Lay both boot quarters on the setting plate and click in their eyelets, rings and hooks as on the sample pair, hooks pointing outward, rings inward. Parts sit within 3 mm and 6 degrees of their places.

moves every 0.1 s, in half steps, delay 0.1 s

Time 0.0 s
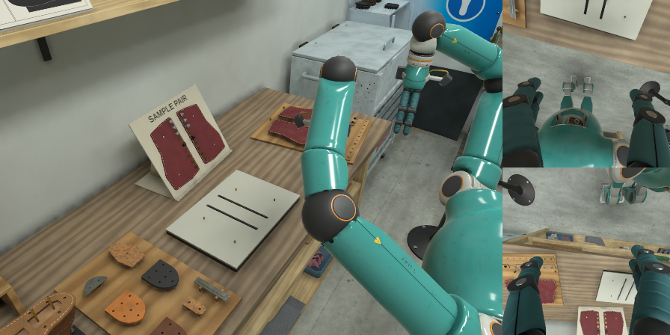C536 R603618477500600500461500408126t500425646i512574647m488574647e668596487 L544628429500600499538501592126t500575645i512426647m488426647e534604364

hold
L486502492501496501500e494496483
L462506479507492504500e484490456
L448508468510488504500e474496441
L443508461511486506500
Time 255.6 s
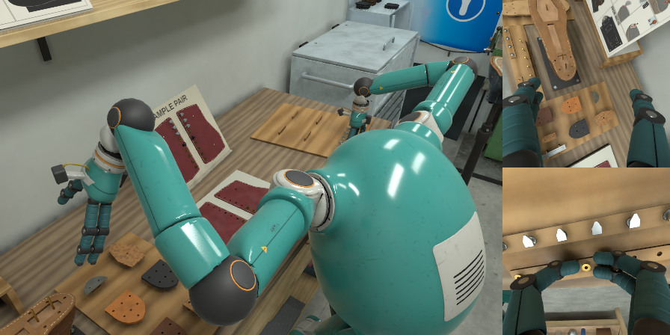C536 R599692560500600500555500584015t500483629i512516630m488515631e665609535 L421619372446582481444482580126t500575645i512426647m488426647e492606329

Rt500501500i500499500m500499500
Rt500500501i500499500
Ri500499500
hold
Rt500504500i500496500m500496500
Rt500505500i500495500m500495500
hold
Rt500504500i500495500m500495500
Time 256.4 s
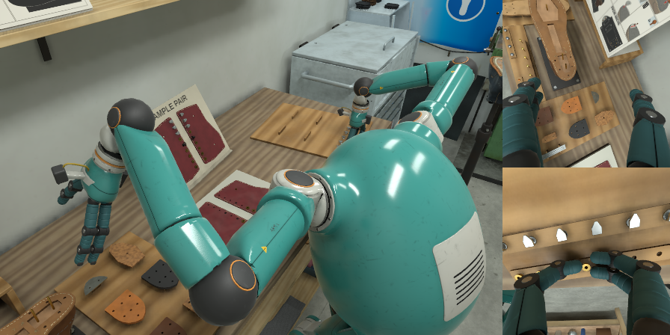C536 R599692560500600500555500584008t500487629i512512630m488512630e665609535 L421619372446582481444482580126t500575645i512426647m488426647e492606329

Rt500503500i500495500m500495500
Rt500499500i500495500m500500501
Ri500495500m500501500
R500500500t500501499i500500499m500498499
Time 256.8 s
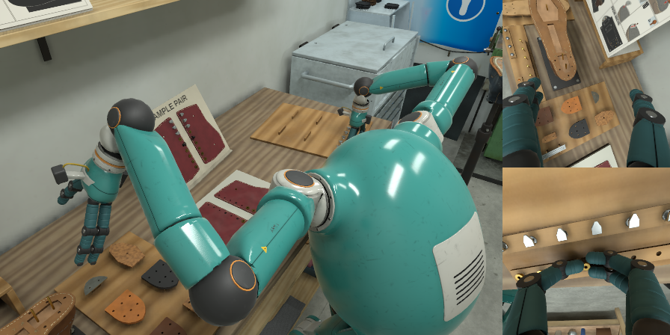C536 R599692560500600500555500584003t500488630i512507630m488510631e665609535 L421619372446582481444481580126t500575645i512426647m488426647e492606329

R500496500t500503499
R500490500i500501500m500497499
R500486500
R500486500
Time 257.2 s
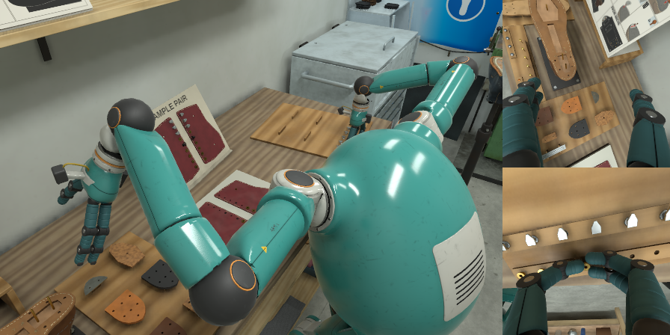C536 R599691560500600500555500584002t500489630i512507630m488510631e665609535 L421619372446582481444482580126t500575645i512426647m488426647e492606329

R500488500m500497499
R500492500
R500496500
hold
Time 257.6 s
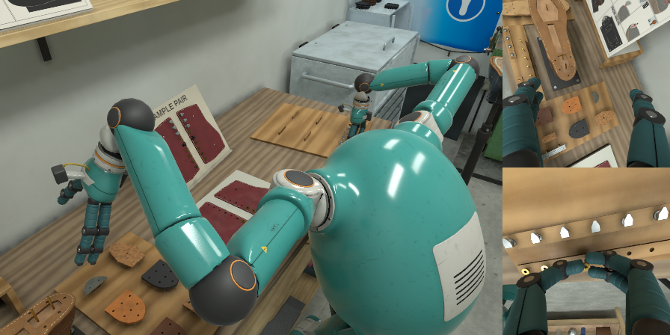C536 R599688560500600500555500584002t500489630i512507630m488510631e665608534 L421619372446582481444482580126t500575645i512426647m488426647e492606329

hold
R500480500
R496464499
R483462493
R467470484
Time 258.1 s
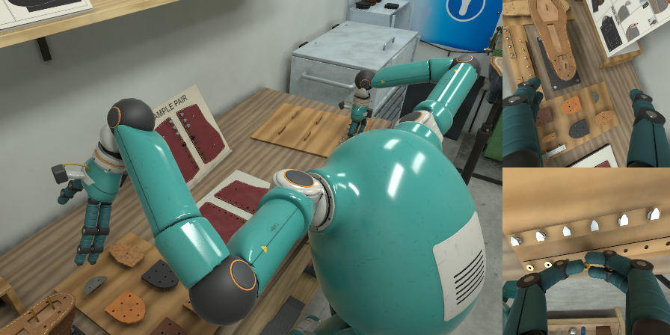C536 R599684560500600500555500584002t500489630i512507630m488510631e666607533 L421619372446582481444481580126t500575645i512426647m488426647e492606329

R442482471
R416490459
R400498450e423536559
R389500443e404532560
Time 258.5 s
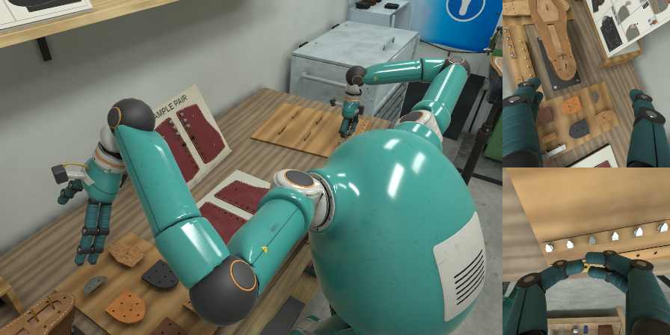C536 R584680553500600500555500584002t500489630i512507630m488509631e655613543 L421619372446582481444482580126t500575645i512426647m488426647e492606329

R388500434
R394502428
R398500421
R402500414
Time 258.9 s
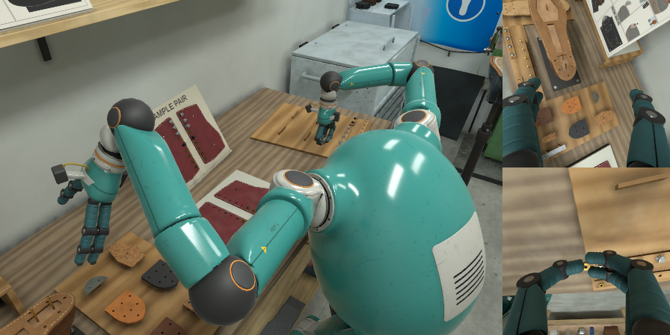C536 R563680540500600500555500584002t500489630i512507630m488509631e636619552 L421619372446582481444482580126t500575645i512426647m488426647e492607330

R408500407e374516512
R414500402e375512501
R417500399e370506488
R419500398
